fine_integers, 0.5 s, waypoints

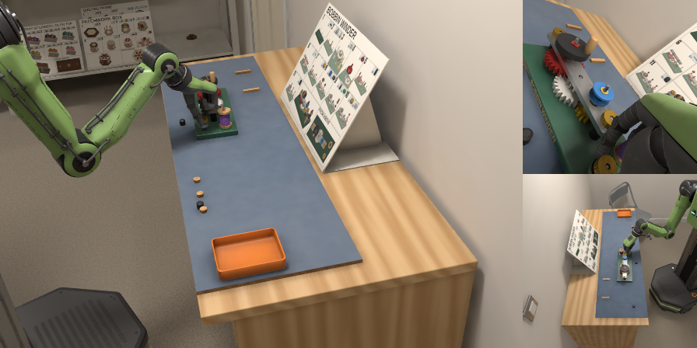R 520 -123 62, 0 -2 -100, 99 16 0, 3, tips 4 34 124, 26 59 125, 7 45 69, -10 41 62. Base. Camera -99 -1353 780, 45 70 -55, 82 -57 -6
51963,-12347,6193,20271,23765,-269,295,388,3398,12399,2624,5891,12516,683,4496,6897,-1026,4135,6160,0,0,0

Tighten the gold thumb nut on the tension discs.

51957,-12390,6225,20276,23760,-276,1549,1274,2540,12403,1893,6833,12513,681,4492,6902,-1029,4133,6169,-2,0,0
